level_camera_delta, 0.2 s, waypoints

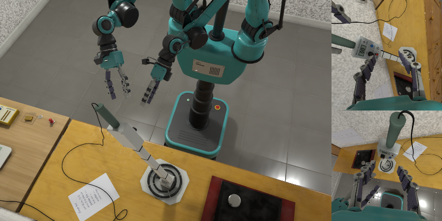R -182 829 561, 19 69 -70, -82 50 28, 66. L -84 913 583, -43 67 -61, 21 73 65, 70. Camera 2173, 0 86 51, 100 0 0

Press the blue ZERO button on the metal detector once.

R507496526501499500502 L500500499500500500500
